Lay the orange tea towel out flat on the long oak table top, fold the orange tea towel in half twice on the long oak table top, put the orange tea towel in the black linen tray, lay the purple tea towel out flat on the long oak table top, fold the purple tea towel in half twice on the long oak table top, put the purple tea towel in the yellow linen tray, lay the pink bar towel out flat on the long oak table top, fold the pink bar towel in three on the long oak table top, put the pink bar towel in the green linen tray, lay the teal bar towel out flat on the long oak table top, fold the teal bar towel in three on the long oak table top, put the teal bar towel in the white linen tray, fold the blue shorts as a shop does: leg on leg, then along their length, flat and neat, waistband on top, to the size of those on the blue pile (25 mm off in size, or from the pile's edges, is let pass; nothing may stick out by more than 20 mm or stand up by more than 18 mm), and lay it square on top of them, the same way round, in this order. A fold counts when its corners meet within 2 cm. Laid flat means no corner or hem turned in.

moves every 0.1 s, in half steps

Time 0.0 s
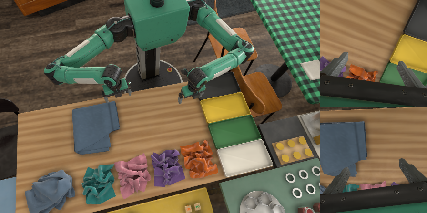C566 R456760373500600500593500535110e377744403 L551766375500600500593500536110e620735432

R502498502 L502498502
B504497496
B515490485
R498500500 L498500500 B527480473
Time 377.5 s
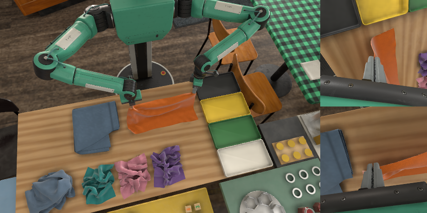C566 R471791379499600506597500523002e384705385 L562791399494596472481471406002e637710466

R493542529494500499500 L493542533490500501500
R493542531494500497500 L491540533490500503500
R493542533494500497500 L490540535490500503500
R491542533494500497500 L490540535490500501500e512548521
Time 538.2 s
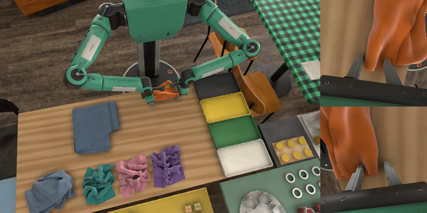C566 R498822399513599503524500403045e408726384 L540823411480598495477500597045e636745444

R500454502 L500456500
R500446502 L500444500
R498448502500500502500 L502444502500500498500
R496458500500500504500 L524446498503500494500
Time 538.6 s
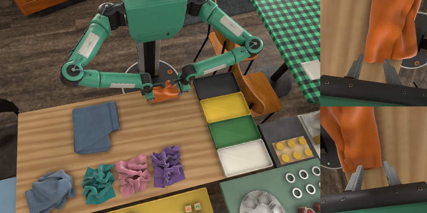C566 R498811399513599503523500403045e406721385 L541811410481598495477500597045e637740444

R494466495499500508500 L549446495503500490500
R492474495499500510500 L561448492503500486500
R495474493497500510500 L561450494503500486500
R493474493497500510500 L559452494503500486500e516456518
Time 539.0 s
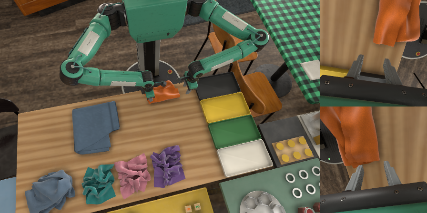C566 R496806398506600502523500403045e407716385 L554800408490599498477500597045e642731448

R493472493497500508500 L559452494504500484500
R492474495497500508500 L559450492504500484500
R494476495497500510500 L555454491503500486500
R496484498 L535470495
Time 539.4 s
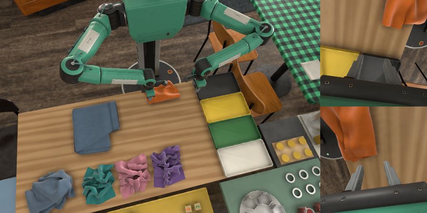C566 R495800396500600500523500403045e409712385 L566791406499600500477500597045e646723452

hold
hold
hold
hold
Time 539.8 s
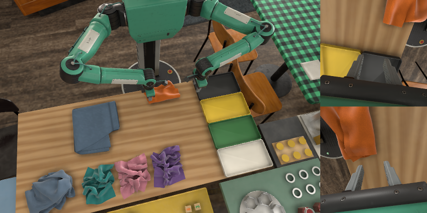C566 R495800396500600500523500403045e409711385 L566790406500600500477500597045e646722453

hold
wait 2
R481486490500500500525 L478504504500514500504
R462474478 L457510508500528500500
R450470473e445482525 L447512509500536498497
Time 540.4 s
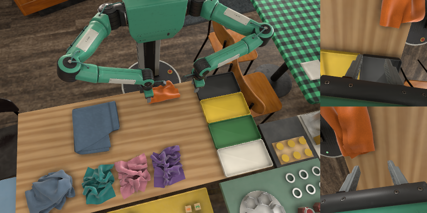C566 R491798394500600500523500403070e405710387 L562792407500600500487500599049e644723450

R448472475e447482525 L449510509500536498500
R452472473 L451510509500536500500
R456472474 L453512509500534502500
R458472474 L453516509500534500500
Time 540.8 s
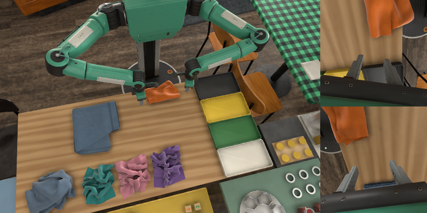C566 R481792388500600500523500403070e393707392 L552794409500600500513500599046e637724442

R458470474 L451514507500534500500
R456472474 L451512507500534500500
R456470474 L453512509500534500500
R456470476 L455512510500534500500e463500466
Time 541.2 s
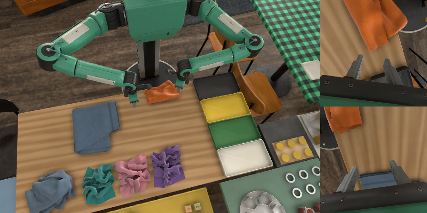C566 R472786382500600500523500403070e384705399 L541797410501600500538499592046e629726434

R456472478e467492527 L453512507500536500500e461502466
R455482484 L449514503500536500500
R455490490 L448520501500534502500
R454496493 L446524501500534502500
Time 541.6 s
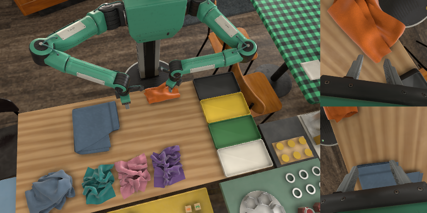C566 R462782378500600500523500403070e376705405 L530801411501600500561499579046e620728426

R456496494 L444524500500534500500
R456496494 L446522501498534500500
R454496495 L446522501498534500500
R456494496 L446520501500536502500
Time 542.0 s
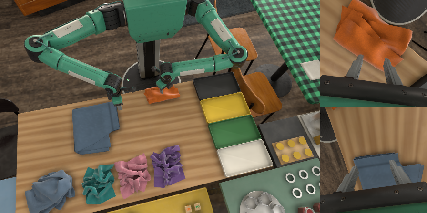C566 R452782376500600500523500403070e368708412 L518807410501600500579499561046e608731419

R456494496 L446520499500536502500
R454492493e475504530 L448522499500534500500
R454492495e475504530 L448522501500534500500
R456494496e475508530 L446522501500534500500
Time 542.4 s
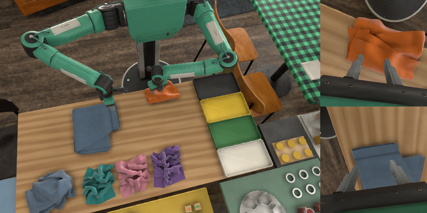C566 R442781374500600500523500403070e362709419 L506812410501600500592499538046e596734415

R460494498 L448518501500532502500
R476496500 L468510503500520502500
R492496501
R502498502
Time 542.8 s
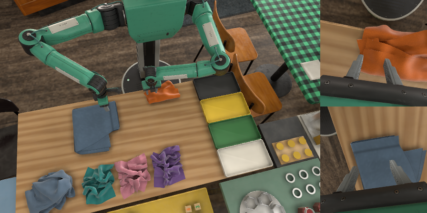C566 R436780374500600500523500403070e359711423 L499814410500600500597499523046e589736412

hold
hold
hold
hold
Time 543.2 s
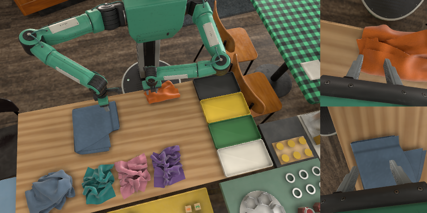C566 R436780374500600500523500403070e359711423 L499814410500600500597500524046e589736412

hold
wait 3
L504498502
hold
hold
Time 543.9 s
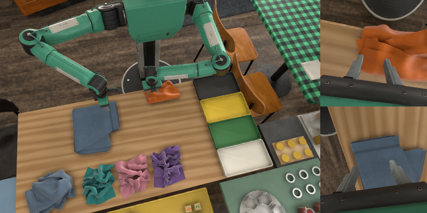C566 R436780374500600500523500403070e359711423 L499814410500600500597500524046e589736413

hold
L504512504
L506524505
L507528507498502500500
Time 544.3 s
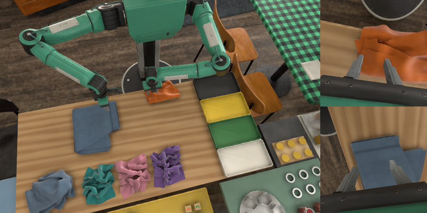C566 R436780374500600500523500403070e359711423 L500817410500600500597500524046e589738413

L507524507
L504522504
L502520504
L500518504
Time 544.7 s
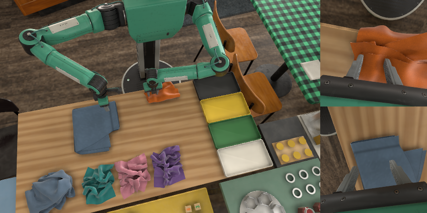C566 R436780374500600500523500403070e359711423 L500822411500600500597500523046e589741413

L502516502
L502510502
hold
hold
hold
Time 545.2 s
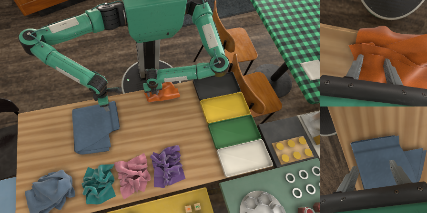C566 R436780374500600500523500403070e359711423 L500824411500600499597500523046e589741413

L502506502500500500497
hold
L502506502502500500497
hold
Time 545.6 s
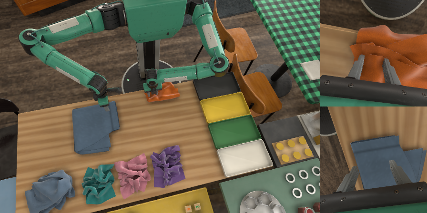C566 R436780374500600500523500403070e359711423 L500824411500600500597500523041e589741413

L502506502500500500497
hold
L502506502500500500497
hold
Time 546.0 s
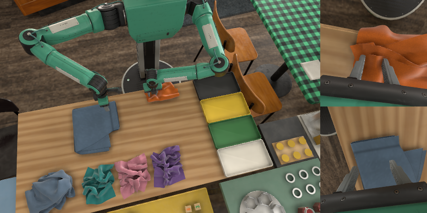C566 R436780374500600500523500403070e359711423 L500824411501600499597500523037e589741413

L504506502500500500497
hold
L502506502500500500497
hold
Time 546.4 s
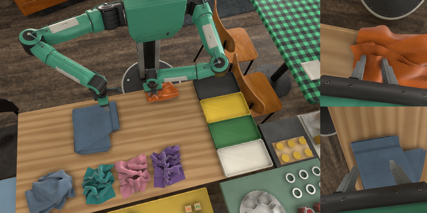C566 R436780374500600500523500403070e359711423 L500824411501600499597500523033e589741413

L502506502502500500497
hold
L502506502500500500497
hold
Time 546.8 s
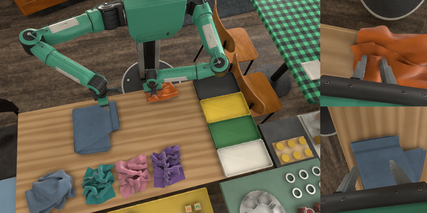C566 R436780374500600500523500403070e359711423 L500824411501600500597499523030e589741413

hold
hold
hold
L502506502500500502493
hold
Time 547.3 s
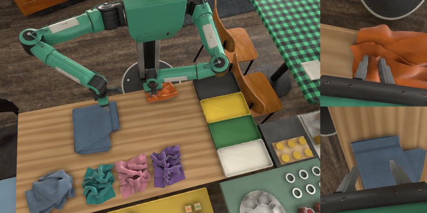C566 R436780374500600500523500403070e359711423 L500824411500600499597500523024e589741413

L502506502500500500493
hold
L502506500502500500493
hold
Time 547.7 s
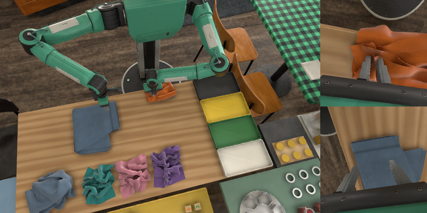C566 R436780374500600500523500403070e359711423 L500824411500600500597500523014e589741413

L502506502500500500495
hold
L500508502500500500496
hold
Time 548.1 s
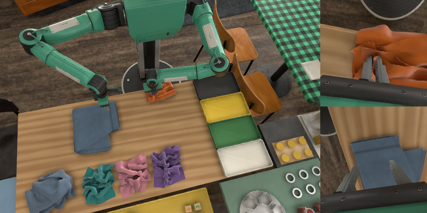C566 R436780374500600500523500403070e359711423 L500823411500600500597500523009e589741413

hold
hold
L502486500500500500497
L504464500
L504450500500500502497
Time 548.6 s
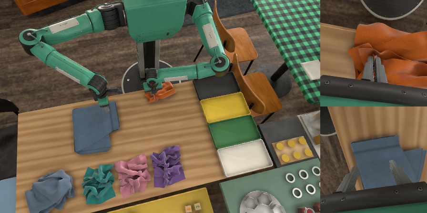C566 R436780373500600500523500403070e359711423 L501820411501600500597499523004e590739413

L506446503
L506444503500500500500
L504450500500500500504
L502468500
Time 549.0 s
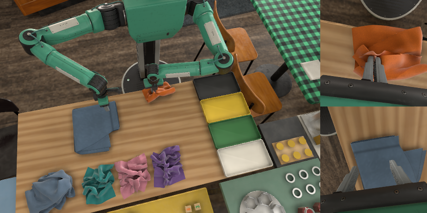C566 R436780374500600500523500403070e359711423 L501809411500600500597500523003e592733413

hold
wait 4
L502498502
hold
hold
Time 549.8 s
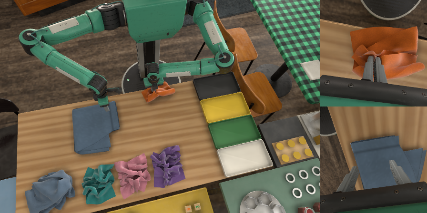C566 R436780374500600500523500403070e359711423 L501808411500600500597500523003e592732413

L504486500500492500500
L510468497500478500500
L513454495500470500500e512472503
Re502498496 L515450495500468500500
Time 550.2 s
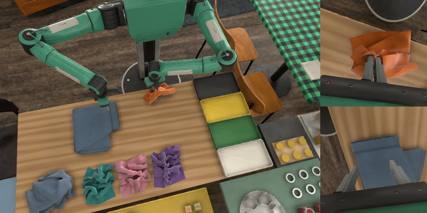C566 R436780373500600500523500403070e359710423 L503800409500600500592500539003e594729413

L514452497500468500500
L514454497500468500500
L515448495500468500500
L516452498500466500500
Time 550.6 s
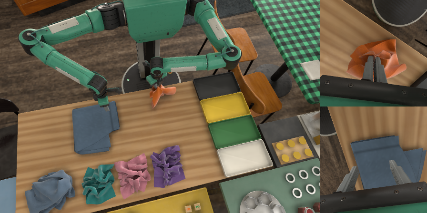C566 R436780373500600500523500403070e359711423 L506791408500600500580500560003e598724415

L517452496500466500500
L515452495500468500500e508468505
L514450497500468500500
L520448498500466500500
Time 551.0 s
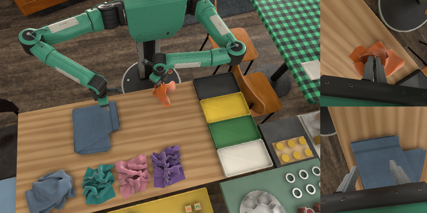C566 R436780374500600500523500403070e359710423 L509780407500600500563500577003e601717416

L526450499500464500500
L526450497500464500500
L526450497500466498500
L526448497500466498500
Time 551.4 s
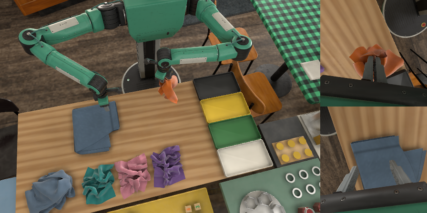C566 R436780374500600500523500403070e359710423 L515769406500600500541500591003e606711419

L526450497500466500500
L528448497498464500500
L528448499500464500500
L528448497500466500500
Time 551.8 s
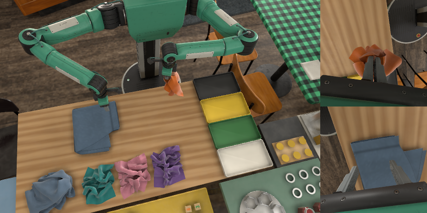C566 R436780374500600500523500403070e359710423 L520759405500600500515500599003e611705422

L526448497500466500500
L526448497500466500500
L518462498500474500500
L510482499
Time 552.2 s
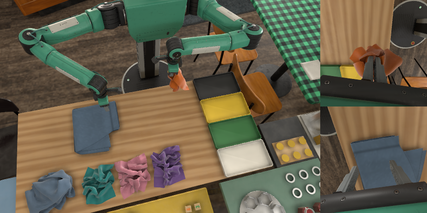C566 R436780374500600500523500403070e359710423 L525750403500600500495500600003e615699426

hold
hold
L500498504
hold
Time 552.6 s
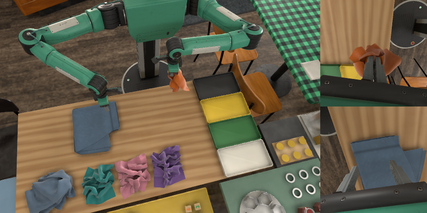C566 R436780373500600500523500403070e359710423 L525750403500600500495500600003e615699426

hold
hold
hold
hold
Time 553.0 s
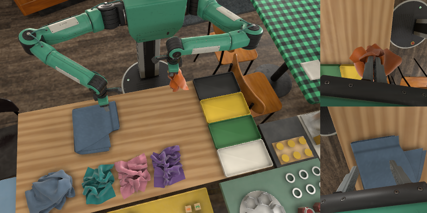C566 R436780374500600500523500403070e359710423 L525750403500600500495500600003e615699426

hold
hold
hold
hold
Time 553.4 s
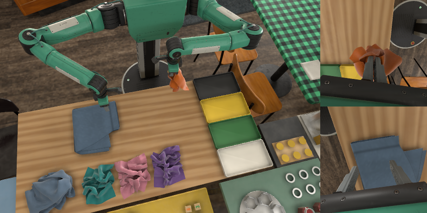C566 R436780374500600500523500403070e359710423 L525750403500600500495500600003e615699426

hold
hold
hold
hold
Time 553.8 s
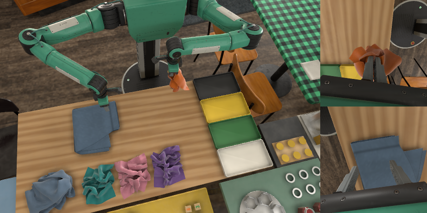C566 R436780374500600500523500403070e359710423 L525750403500600500495500600003e615699426

hold
hold
hold
hold
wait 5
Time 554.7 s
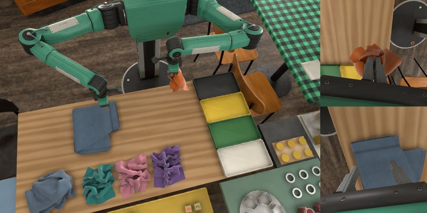C566 R436780374500600500523500403070e359710423 L525750403500600500495500600003e615699426

R515496508503500486493
R529494513507500473500
R531492515508500465497
R531492515508500465500
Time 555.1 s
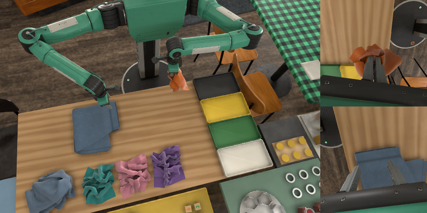C566 R441779376519598505523500403060e356713427 L525750403500600500495500600003e615699426

R531492513510500465500
R533492513509500467500
R533490515507500467500
R531490515508500465500
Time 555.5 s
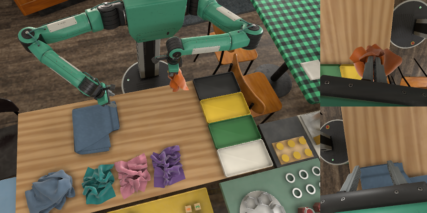C566 R448778378543590511523500403060e353716431 L525750403500600500495500600003e615699426

R529488513508500465500
R529488511509500467500
R529488511509500467500
R529488513507500467500
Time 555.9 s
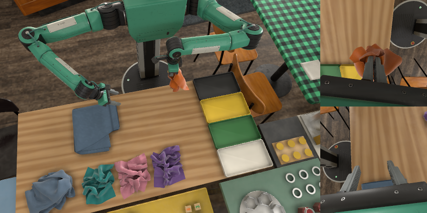C566 R454776380564575516524501403060e351719434 L525750403500600500495500600003e615699426

R533484515507500467500
R537482516507500467500
R541480516507500467500
R541480516507500467500e505504492
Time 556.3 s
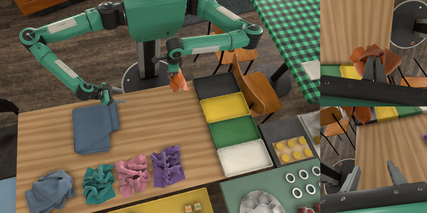C566 R462772383580556520524500403060e351721435 L525750403500600500495500600003e615699426

R540480518509500467500e505502488
R538480518509500467500
R537480516507500469500
R537480516507500469500
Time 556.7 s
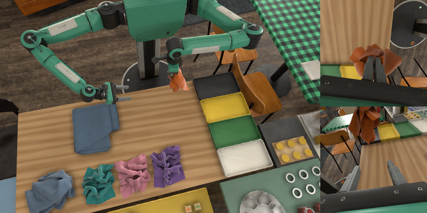C566 R469768386591534522524500403060e352722433 L525750403500600500495500600003e615699426

R537480516507500467500
R535480515507500467500
R535480513507500467500
R533482513507500469500
